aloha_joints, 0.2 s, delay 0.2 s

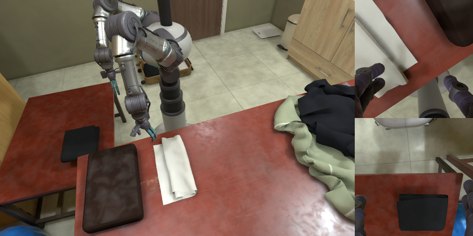R joints 129 -10 48 99 -44 -46 -15, 273 40 861, 0 0 -100, 0 100 0, 83, tips 0 -50 96, 8 49 97, -8 49 97. L joints 145 14 -50 124 41 -29 49, 189 384 859, 0 0 -100, 71 -70 0, 53, tips 0 33 97, 8 -31 97, -8 -31 97. Torso joints 258. Camera 167 888 1472, -14 -66 -74, -95 29 -8
[2.531, 0.251, -0.876, 2.170, 0.713, -0.498, 0.855, 0.64, 0.000, 0.033, 0.097, 0.008, -0.031, 0.097, -0.008, -0.031, 0.097, 2.255, -0.182, 0.844, 1.737, -0.776, -0.802, -0.260, 1.00, 0.000, -0.050, 0.096, 0.008, 0.049, 0.097, -0.008, 0.049, 0.097, 0.258]

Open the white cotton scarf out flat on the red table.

[2.469, 0.435, -0.957, 2.081, 0.799, -0.463, 0.928, 0.66, 0.000, 0.034, 0.096, 0.008, -0.033, 0.097, -0.008, -0.033, 0.097, 2.254, -0.182, 0.844, 1.736, -0.776, -0.803, -0.260, 1.00, 0.000, -0.050, 0.096, 0.008, 0.049, 0.097, -0.008, 0.049, 0.097, 0.258]
